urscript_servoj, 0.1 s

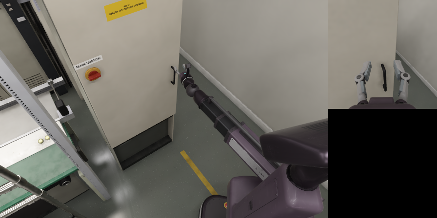R joints -45 64 98 -84 -15 85, 670 554 1237, 86 50 -3, 50 -86 0, 42. Torso joints 742. Camera -275 446 2124, 57 13 -81, 20 -98 -1
servoj([-0.7905, 0.064, 0.098, -1.4734, -0.2651, 1.4791])
rq_move(100)
set_torso([0.742])

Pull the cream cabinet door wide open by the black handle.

servoj([-0.7906, 0.064, 0.098, -1.5388, -0.2643, 1.5422])
set_torso([0.714])
